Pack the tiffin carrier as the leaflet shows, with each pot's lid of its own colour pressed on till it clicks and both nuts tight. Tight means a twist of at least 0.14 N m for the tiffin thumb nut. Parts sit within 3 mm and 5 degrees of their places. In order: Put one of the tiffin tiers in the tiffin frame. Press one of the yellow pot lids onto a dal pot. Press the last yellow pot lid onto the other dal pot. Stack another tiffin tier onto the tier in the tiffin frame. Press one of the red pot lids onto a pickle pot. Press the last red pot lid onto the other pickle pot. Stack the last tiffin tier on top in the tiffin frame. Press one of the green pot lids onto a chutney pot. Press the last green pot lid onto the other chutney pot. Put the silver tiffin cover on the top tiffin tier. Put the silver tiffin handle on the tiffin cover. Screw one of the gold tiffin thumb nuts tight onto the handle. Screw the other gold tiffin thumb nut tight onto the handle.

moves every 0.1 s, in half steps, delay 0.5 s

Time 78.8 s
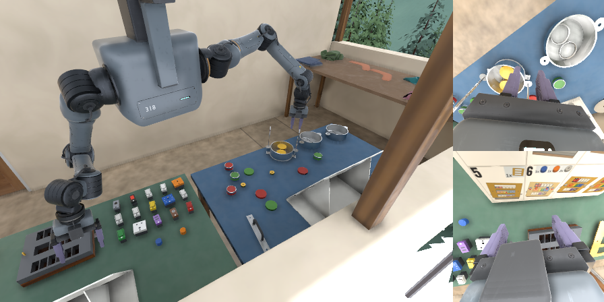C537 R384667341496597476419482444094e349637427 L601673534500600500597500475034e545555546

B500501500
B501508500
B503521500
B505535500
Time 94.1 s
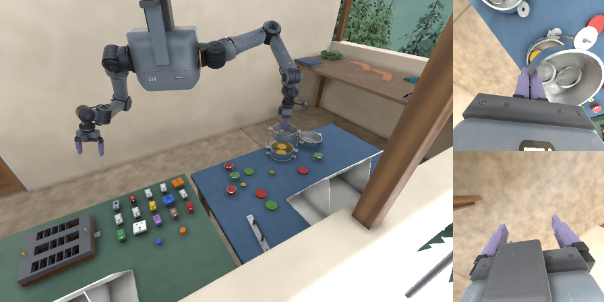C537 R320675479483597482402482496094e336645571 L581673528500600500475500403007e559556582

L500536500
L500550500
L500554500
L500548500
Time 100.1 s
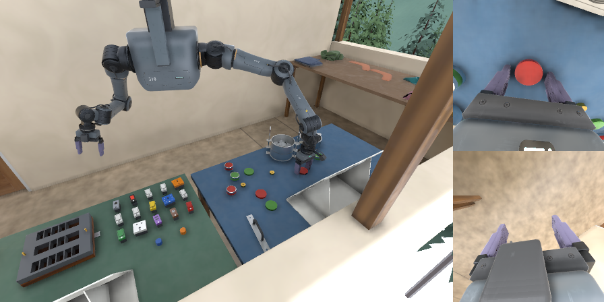C537 R320675479483597482402482496094e336645571 L599710476500600500414500449072e566591522

L500500500500500500490
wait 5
L500482500
L497464500500502500500
L486458502500504500500
L466462506500508500500
L435466511500512500500
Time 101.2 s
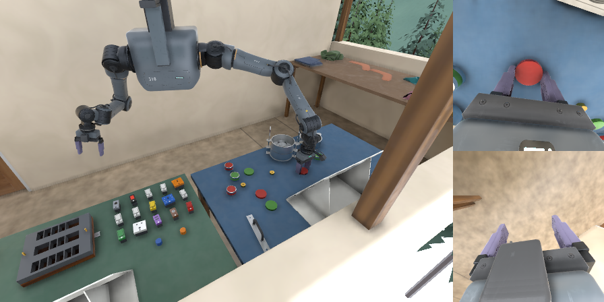C537 R320675479483597482402482496094e336645571 L599710476500600500414500449053e566591522

L411472516500516500500
L402478518501522502500
L399482518501524502500
L398484517500524503500
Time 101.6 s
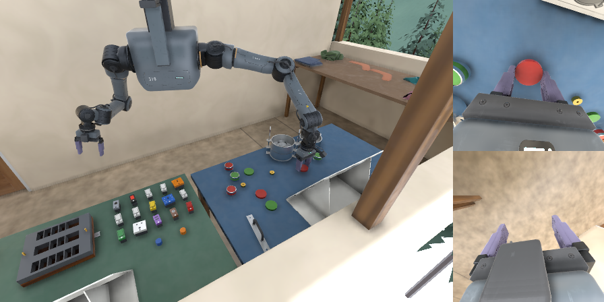C537 R320675479483597482402482496094e336645571 L598703476500600500413500450053e568587526

L399488518498524501500
L399492518500526500500
L398494517501528502500
L397496515501528502500
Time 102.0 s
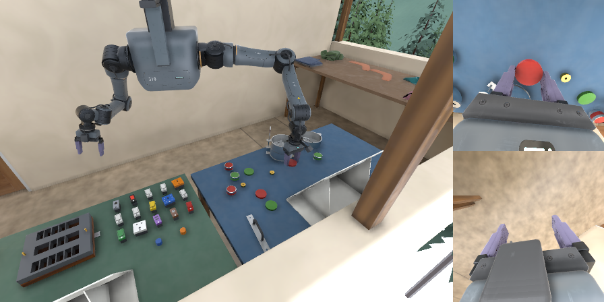C537 R320675479483597482402482496094e336645571 L580697479501600500408501462053e570580535

L398496517500526500500
L399496518500526500500
L399498518501526502500
L398498517501524502500
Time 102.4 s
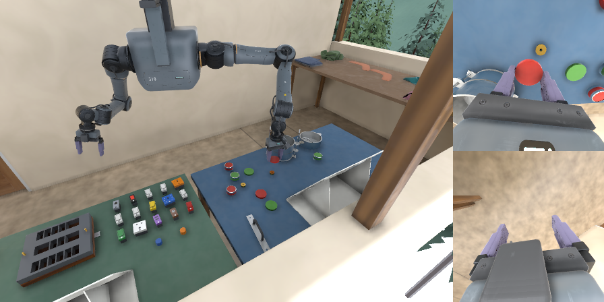C537 R320675479483597482402482496094e336645571 L555694484500600500401500483053e570578539

L398498517500522500500e490528445
L401498517500520500500
L410498515500518500500
L432500514501512502500
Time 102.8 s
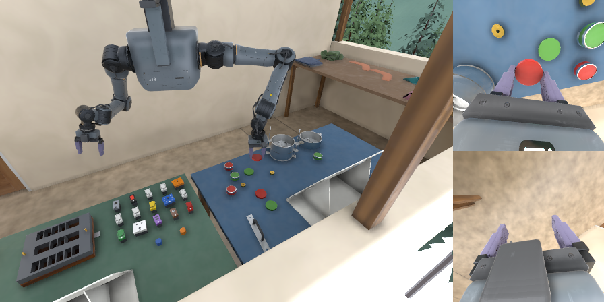C537 R320675479483597482402482496094e336645571 L534693487500600500400500502053e570580536

L457500508501506502500
L480500504
hold
hold
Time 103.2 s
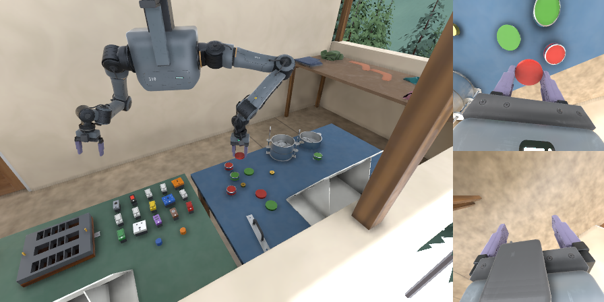C537 R320675479483597482402482496094e336645571 L512692491500600500402500519053e568587524

hold
L498504489
L495510476499500498500
L491522463
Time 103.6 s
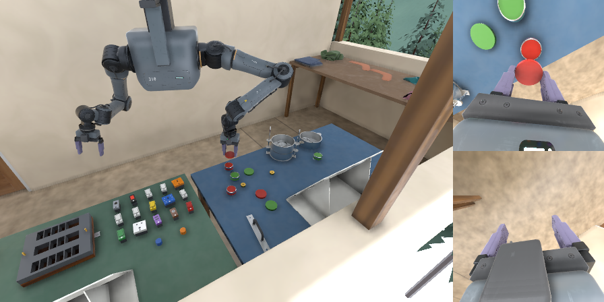C537 R320675479483597482402482496094e336645571 L501692493499600500403499525053e565592517

L492534460
L495536476
L498534491
L500526500
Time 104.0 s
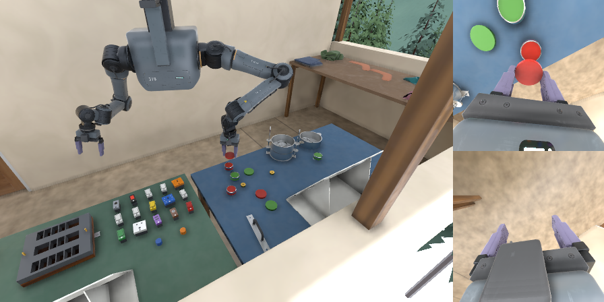C537 R320675479483597482402482496094e336645571 L501693491500600500403500525053e564592516

L500516500
L502512499
L500510500
L501506502
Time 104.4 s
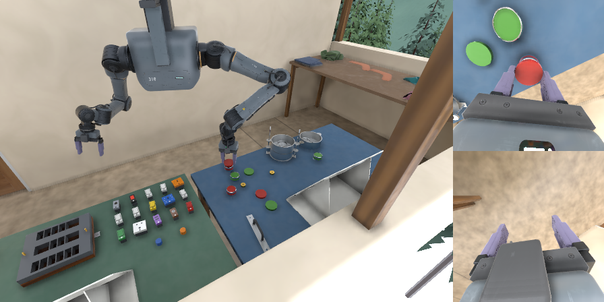C537 R320675479483597482402482496094e336645571 L499700485500600500403500525053e561597510

hold
hold
L501486502
L503466500
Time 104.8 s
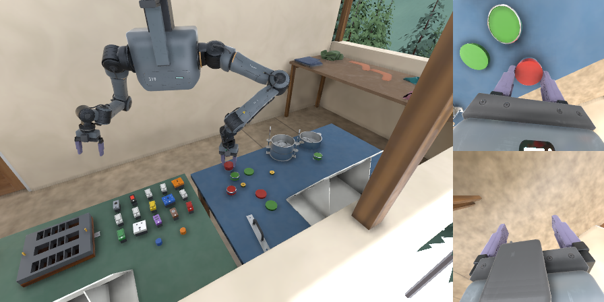C537 R320675479483597482402482496094e336645571 L499704484500600500403500525053e560599510

L513450502
L525442507
L550440515
L572442522
L582448524
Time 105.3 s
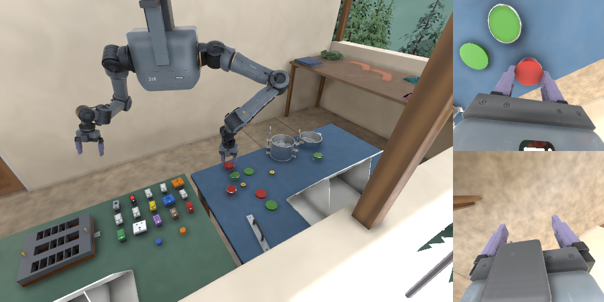C537 R320675479483597482402482496094e336645571 L500701485500600500403500525053e561597511

L585452525
L586454523
L588456525
L589460526
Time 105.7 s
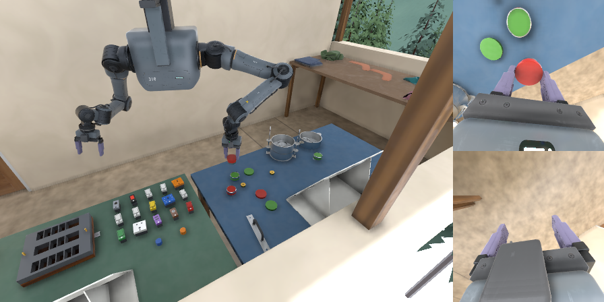C537 R320675479483597482402482496094e337645571 L506690486500600499403500525053e565590518

L592464526e491464584
L594470527
L593478525
L594492527
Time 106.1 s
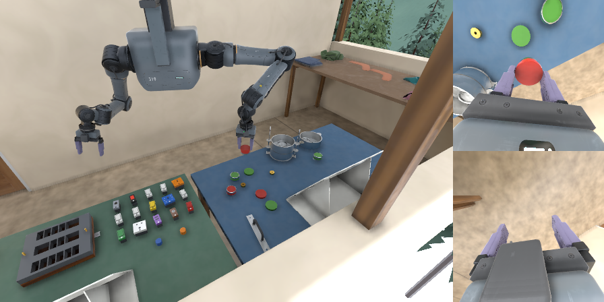C537 R320675479483597482402482496094e337645571 L527678492500600500403500525053e571574544

L596504528500500497500
L592514526e493494525
L585520525
L563518517
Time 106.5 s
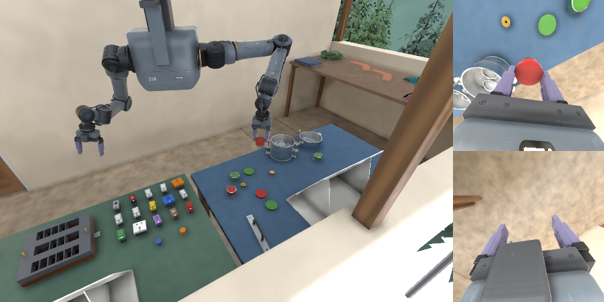C537 R320675479483597482402482496094e337645571 L548670498500600500403500525053e568566561

L539512511
L518506506
hold
hold
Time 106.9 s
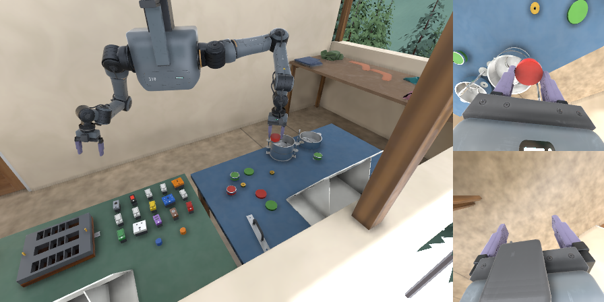C537 R320675479483597482402482496094e337645571 L568672504500600500403500525053e566564567

hold
L500512500
L500528500
L499544498
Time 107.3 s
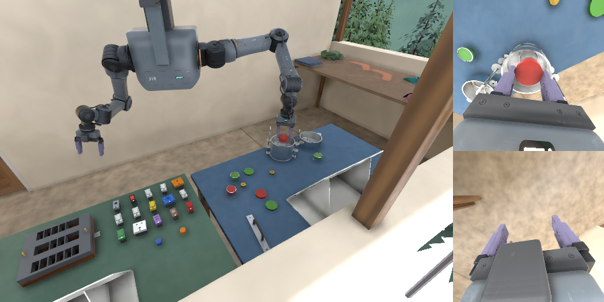C537 R320675479483597482402482496094e337645571 L576674507501600500403501525053e566563567

L499554498
L500546500
L501532502
L500520500
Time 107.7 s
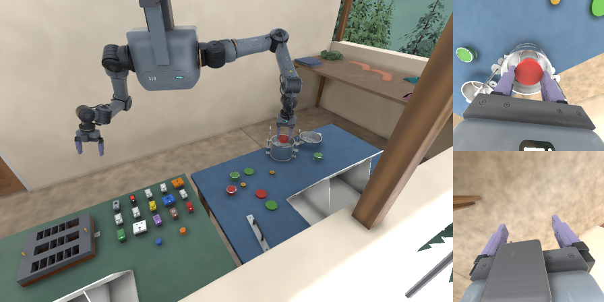C537 R320675479483597482402482496094e337645571 L576678507501600500403501525053e567564565

L500514500501502502500
L500508500
hold
hold
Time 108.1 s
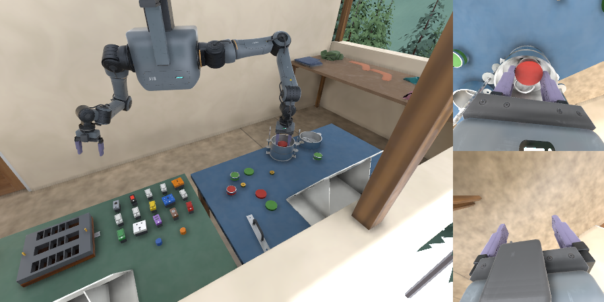C537 R320675479483597482402482496094e337645571 L576687506501600500403501525053e568566561

L500500500500500500514
L500500500500500500506
hold
hold
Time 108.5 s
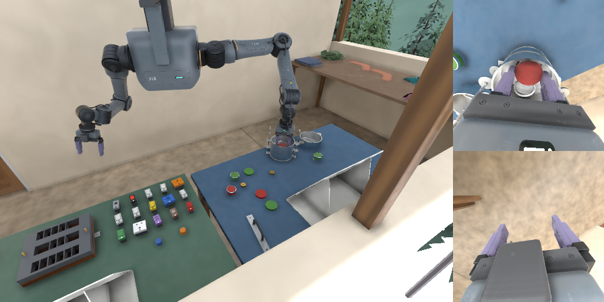C537 R320675479483597482402482496094e337645571 L576690506500600500403500526053e569567558

hold
hold
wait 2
L500480500
L499458498e492494528
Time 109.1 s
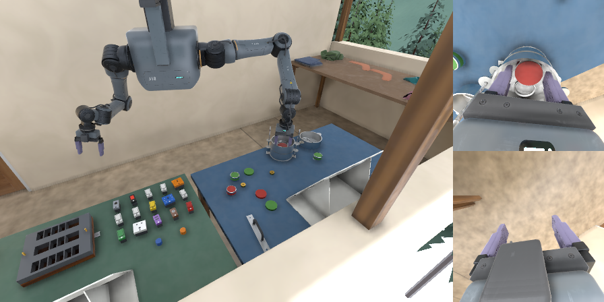C537 R320675479483597482402482496094e337645571 L576690507500600500403500526059e569567559

L498446494500498500500
L491446484
L479464460500496500500
L468484435500494500513
L458500418500492500500
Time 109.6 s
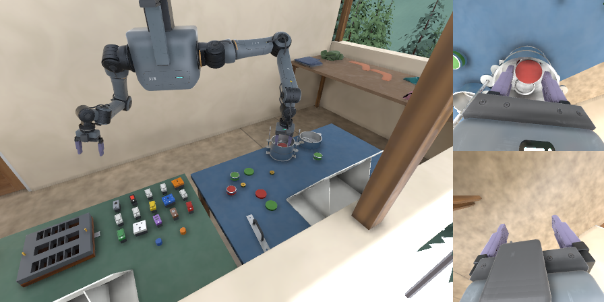C537 R320676479483597482402482496094e336645571 L576685506500600500403500526059e568566561

L454510410500492500500
L453518409500490500500
L451522410500490500500
L451526410500490500500
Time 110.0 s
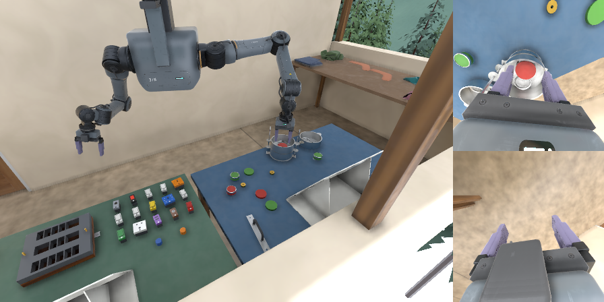C537 R320675479483597482402482496094e336646571 L572677500500600500403500523059e568566563

L453528411500488500500e493534406
L453528411500488500500
L454530410500490500500
L454532413500492500500
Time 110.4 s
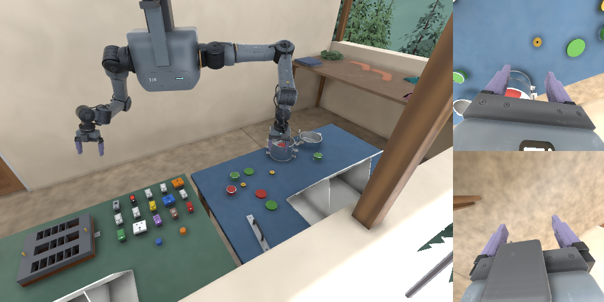C537 R320675479483597482402482496094e336645571 L561680478500600500401500515072e571575541

L454530413497492500500
L456530416497492500500
L459530422500492500500
L467522441
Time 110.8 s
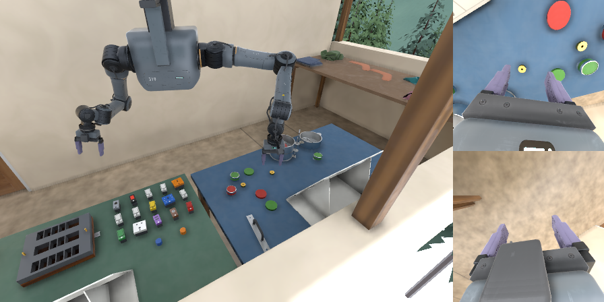C537 R320676479483597482402482496094e336645571 L550687458500600501400500507072e567584520

L479512463500498500500
L493506485
L499502496
hold
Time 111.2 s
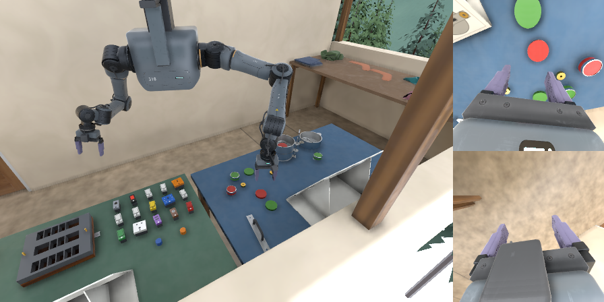C537 R320675479483597482402482496094e336645571 L541693441500600500400500501072e561589506

hold
L501508502
L503520503
L501536502499500498500
